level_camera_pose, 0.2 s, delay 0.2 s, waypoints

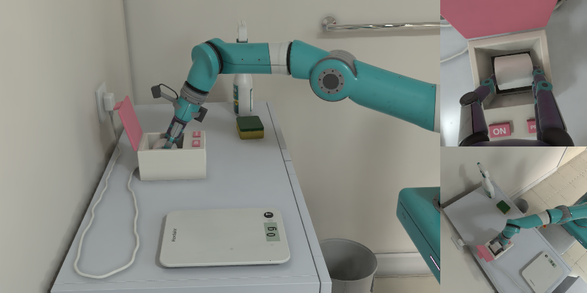R -133 453 1037, -47 88 4, 8 0 100, 52, tips 0 -31 124, 10 35 132, -10 36 132. Camera 1320, -1 41 91, 100 3 0
R467613509453588504508500600052t500500500i500500500m500500500

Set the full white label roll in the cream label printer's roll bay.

R467613509452588504508500600065t500485499i500500501m500499500
